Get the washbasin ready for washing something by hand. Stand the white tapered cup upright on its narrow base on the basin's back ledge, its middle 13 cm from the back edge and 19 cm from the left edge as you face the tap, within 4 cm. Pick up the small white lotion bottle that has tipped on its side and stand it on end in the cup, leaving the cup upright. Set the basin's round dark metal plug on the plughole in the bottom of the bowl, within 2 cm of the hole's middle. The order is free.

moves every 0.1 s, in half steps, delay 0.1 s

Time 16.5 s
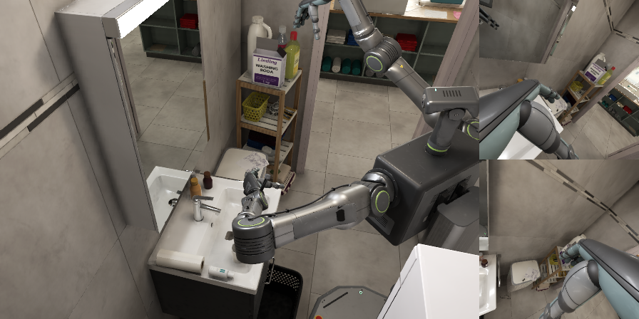C542 R563648608500600500450500587114t518487647i525624648m505625649r485625645l467623622e631656567 L522765513562541567575493434114t518513647i528376648m508376649r488452579l475453571e505700387

L431508449533438472500
L431516437527440477500
L467522447520464489500
L518522472509498505500
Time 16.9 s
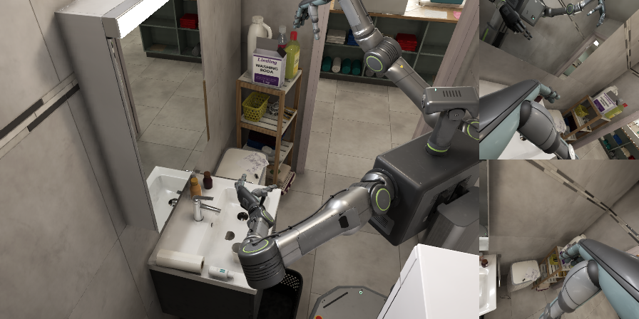C542 R562647608500600500450500587114t518487647i525624648m505625649r485625645l467623622e631656567 L511766506543521588590491458114t518513647i528376648m508376649r488452579l475453571e511711376

L561522497499526516500
L580524510491542524500
L582530513487546530500
L576538509484546533500
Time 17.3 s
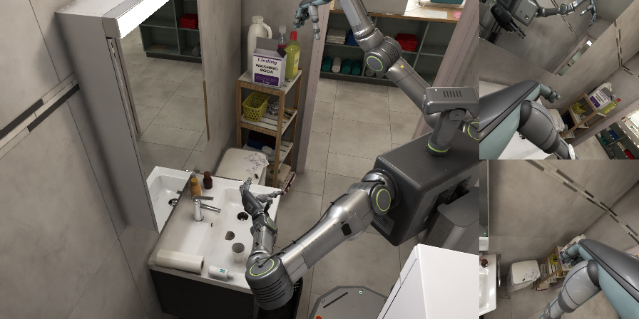C542 R563648608500600500450500587114t518487647i525624648m505625649r485625645l467623622e631656567 L521771506554527579583499444114t518513647i528376648m508376649r488452579l475453571e514723372

L567544504482542534500
L558550502479540536500
L548552499479536536500
L538556498479532538500
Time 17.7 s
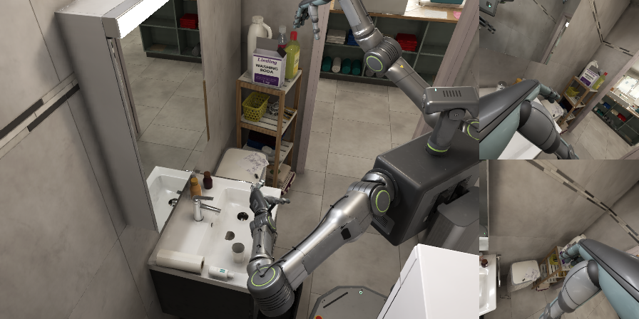C542 R562647608500600500450500587114t518487647i525624648m505625649r485625645l467623622e631656567 L531779505563545563568507427114t518513647i528376648m508376649r488452579l475453571e516733372

L528556497479528538500
L518558497477524537500
L507556496477522537500
L499556496477518537500
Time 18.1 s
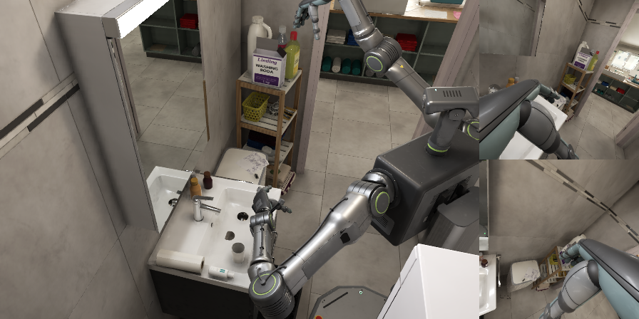C542 R562648608500600500451500587114t518487647i525624648m505625649r485625645l467623622e631656567 L534790504561564547555510417114t518513647i528376648m508376649r488452579l475453571e517743373

L491554495477516537500
L485552496477512537500
L478548496478510535500
L474544497478508533500
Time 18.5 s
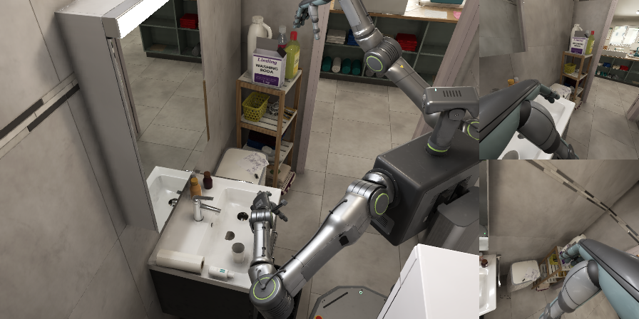C542 R562648608500600500451500587114t518487647i525624648m505625649r485625645l467623622e631656567 L531799503550580534546509412114t518513647i528376648m508376649r488452579l475453571e517751377

L470540496479504531500
L468536497481502532500
L466532497481500530500
L466528497481500530500
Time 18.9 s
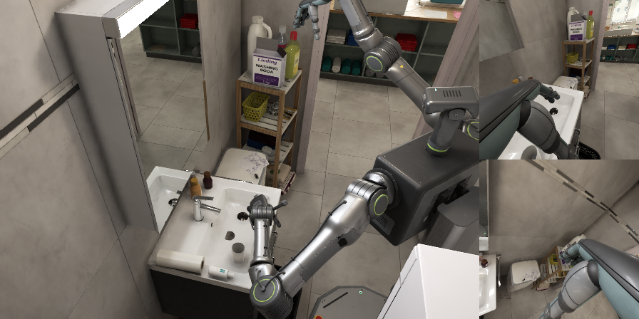C542 R562648608500600500451500587114t518487647i525624648m505625649r485625645l467623622e631656567 L525806502536590524543507410114t518513647i528376648m508376649r488452579l475453571e518758380

L464524496482498528500
L464520496482498526500
L464518496485496525500
L466514497485496523500
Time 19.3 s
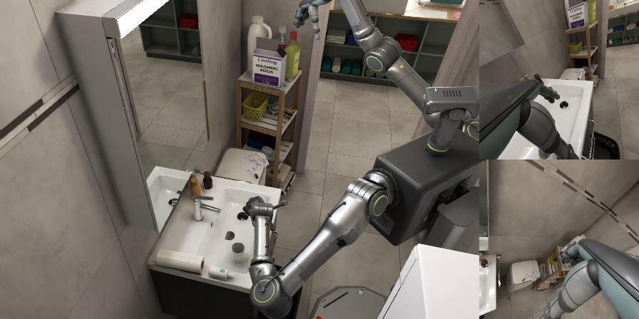C542 R562648608500600500450500587114t518487647i525624648m505625649r485625645l467623622e631656567 L518811502522596515543504410114t518513647i528376648m508376649r488452579l475453571e518763384

L468512495486494521500
L470508496486494519500
L472506496489494518500
L474504497489494516500
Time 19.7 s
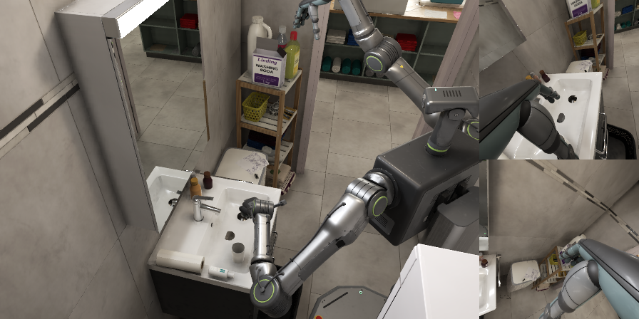C542 R562648608500600500450500587114t518487647i525624648m505625649r485625645l467623622e631656567 L512813501512599508545502411114t518513647i528376648m508376649r488452579l475453571e518768387

L476504497490494514500
L478502496490494512500
L483502495492494512500
L485500496493496510500
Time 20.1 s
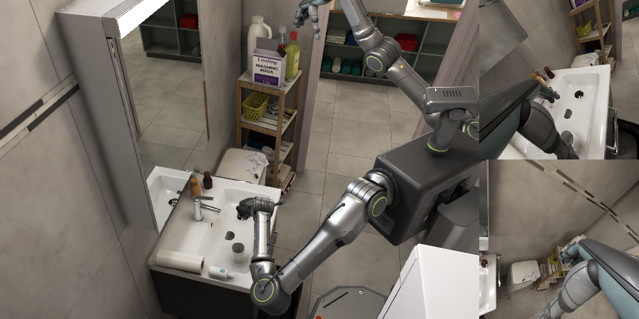C542 R562648608500600500450500587114t518487647i525624648m505625649r485625645l467623622e631656567 L508814500505600503548500412114t518513647i528376648m508376649r488452579l475453571e519771390

L488500497495496509500
L490498497
L494498498496498505500
L496498499497498503500
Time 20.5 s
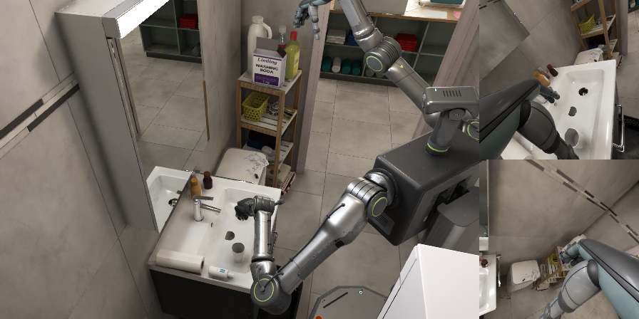C542 R562648608500600500450500587114t518487647i525624648m505625649r485625645l467623622e631656567 L505814499501600501550500413114t518513647i528376648m508376649r488452579l475453571e519772391

hold
hold
hold
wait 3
L505496497
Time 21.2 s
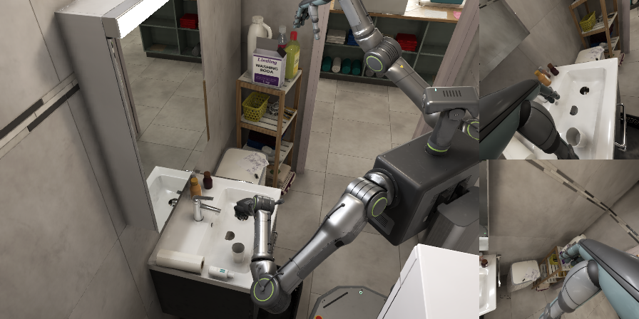C542 R562648608500600500450500587114t518487647i525624648m505625649r485625645l467623622e631656567 L505814499500600500550500414114t518513647i528376648m508376649r488452579l475453571e519773391

L505494497
hold
L505496497
hold
hold
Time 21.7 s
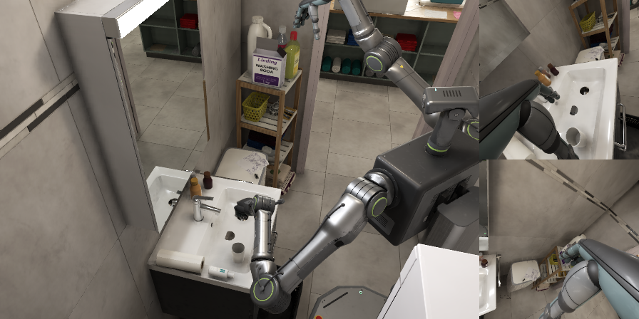C542 R562648608500600500450500587114t518487647i525624648m505625649r485625645l467623622e631656567 L505814499500600500550500414114t518513647i528376648m508376649r488452579l475453571e519772391

hold
L490518497t500497501i500506501m500503500
L478540496t500494501i500509501m500507500
L463570490t500491501i500511500m500509500
L456588486500500500500t500490500i500509500m500510500
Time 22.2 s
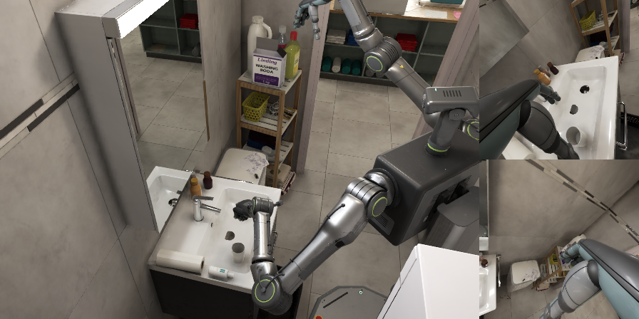C542 R563648608500600500450500587114t518487647i525624648m505625649r485625645l467623622e631656567 L502819499500600500550500413104t518506648i528386649m508382649r488452579l475453571e521775391

L449602483t500491500i500503500m500505500
L445608482t500496500i500503500m500505500
L447608483i500501500m500501500
L449602481t500491501i500505500m500505500r500500499l500500499
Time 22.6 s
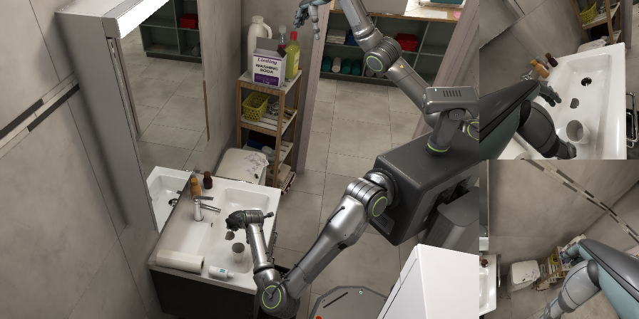C542 R562648608500600500450500587114t518487647i525624648m505625649r485625645l467623622e631656567 L493836496501600500550499413091t518499648i528391649m508389649r488452579l475453571e528783391

L457592484t500499500i500501500m500501500r499500500l500500499
L462578487t500495500i500502500m500503500r500500499
L476552491t500503499i500498500m500501500r500500501l500500501
hold
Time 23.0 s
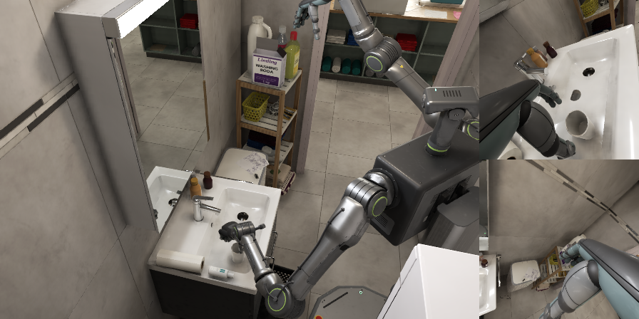C542 R562648608500600500450500587114t518487647i525624648m505625649r485625645l467623622e631656567 L487850494501600500550499413084t518494648i528393649m508392649r488452578l474453570e532789393

hold
Lm500499500
hold
hold
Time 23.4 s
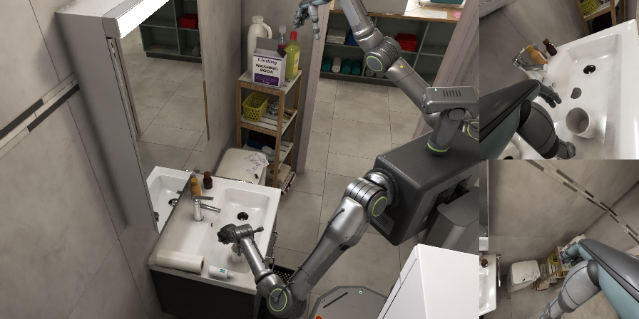C542 R563648608500600500450500587114t518487647i525624648m505625649r485625645l467623622e631656567 L486851494500600500550500413088t518497648i528391649m508391649r488452579l474453571e533789393

L506510502
L511524505
L517540507
L521548508
L523554508
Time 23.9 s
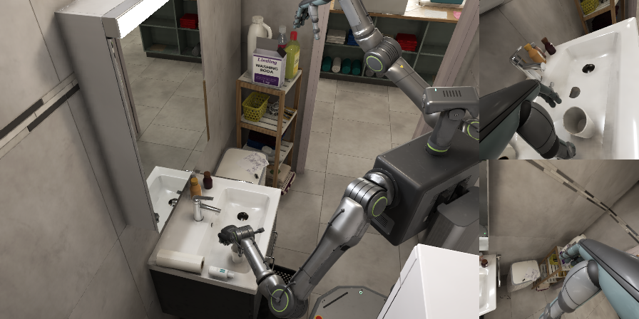C542 R562648608500600500450500587114t518487647i525624648m505625649r485625645l467623622e631656567 L487855495501600500550499414088t518497648i528391649m508391649r488452579l474453571e537794395

L523554508
L523550508
L519540507
L513526504
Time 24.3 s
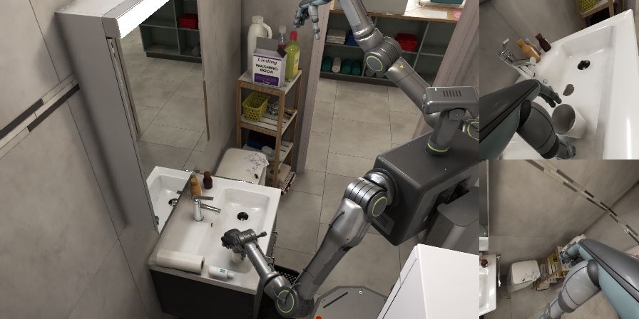C542 R562648608500600500450500587114t518487647i525624648m505625649r485625645l467623622e631656567 L490864496501600500550499413088t518497648i528391649m508391649r488452579l474453571e542800399

hold
hold
hold
hold
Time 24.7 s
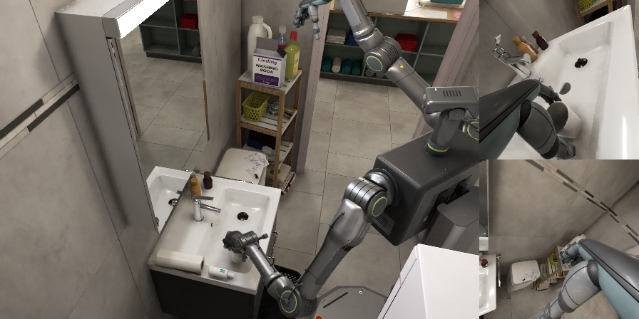C542 R562648608500600500450500587114t518487647i525624648m505625649r485625645l467623622e631656567 L491867496500600500550500414088t518497648i528391649m508391649r488452579l474453571e544801399

Lt500497500i500501500m500502500
Lt500494500i500504500m500505500
Lt500494500
Lt500494500i500504500m500505500
Lt500495500i500504500m500505500
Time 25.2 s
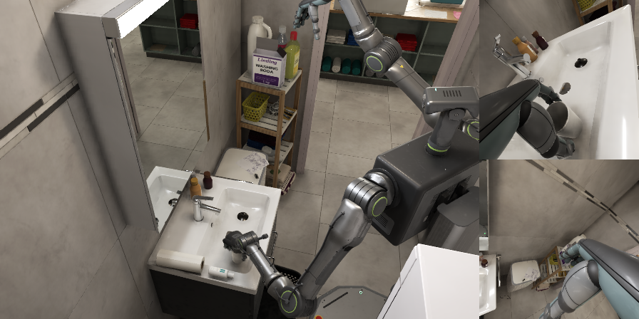C542 R562648608500600500450500587114t518487647i525624648m505625649r485625645l467623622e631656567 L491867496500600500550500414077t518491648i528395649m507396649r488452579l474453571e544801399

Lt500495500i500504500m500505500
Lt500495500i500504500m500505500
Lt500496500i500504500m500505500
Lt500496500i500504500m500505500
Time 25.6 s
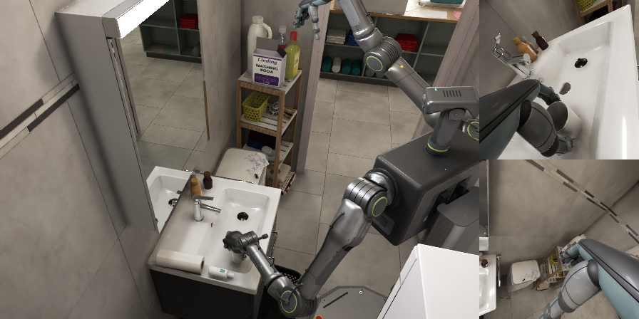C542 R562648608500600500450500587114t518487647i525624648m505625649r485625645l467623622e631656567 L491867496500600500550500414065t518485648i528401649m507403649r488452579l474453571e544801399

Lt500496500i500505500m500505500
Li500505500m500505500
Lt499496500i500505500m500505500
Lt499501500i500505500m500500499
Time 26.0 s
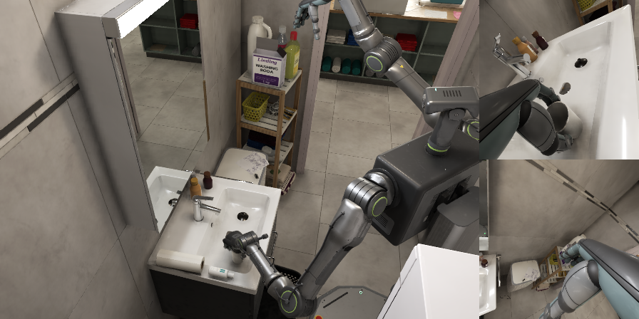C542 R562648608500600500450500587114t518487647i525624648m505625649r485625645l467623622e631656567 L491867496500600500550500414058t518482648i528406649m507407649r488452579l474453571e544801399

Lt499500500i500501500m500501500
Lt501490499i500503499m500505499r500500498l501500498
Lt502480497i499507499m500510498r500500496l501500497
L502496501t502474495i499511498m500512497
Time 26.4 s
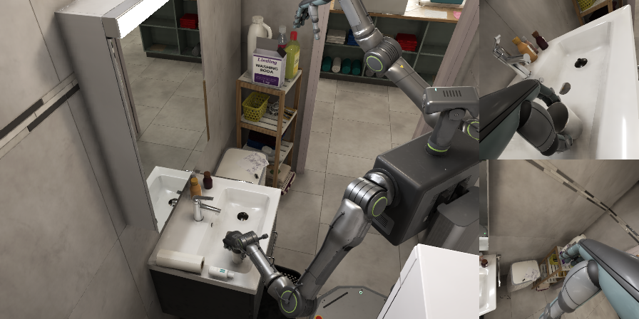C542 R562648608500600500450500587114t518487647i525624648m505625649r485625645l467623622e631656567 L491867496500600500550500414055t518481648i528407649m507408649r488452577l475453570e544801399

L493488504500498500500t502476496r500500496l501499497
L483480508500496500500t502475496i499513499m500514497r500500496l501499497
L474472509499494502500l501499497
L473470509499494502500i499513498r500499497l500500497
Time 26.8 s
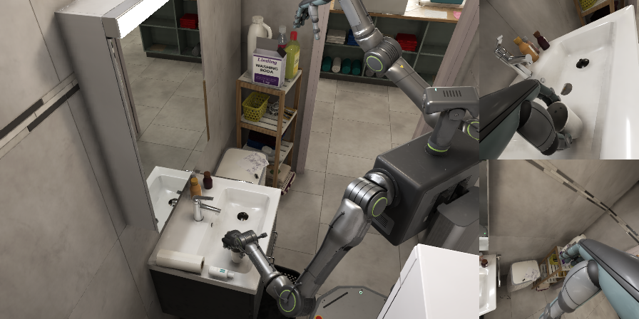C542 R562648608500600500450500587114t518487647i525624648m505625649r485625645l467623622e631656567 L489865497500600500552500414054t518480648i528408649m508409649r488452573l475452566e542800400

L479474507t502475495r500499497l500500497
hold
Li498511498r500499497l500499497
hold
